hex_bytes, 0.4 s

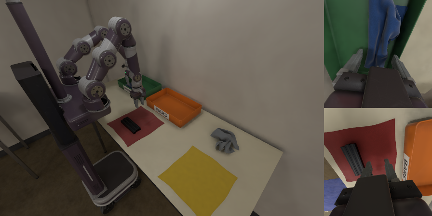R -174 644 856, -1 100 1, 72 0 69, 38. L -285 675 1240, 0 100 0, -73 0 -69, 86. Base. Camera 760, -2 62 78, 100 3 0

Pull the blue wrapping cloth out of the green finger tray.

8008008008008008009858768019CC80080080014A800800800
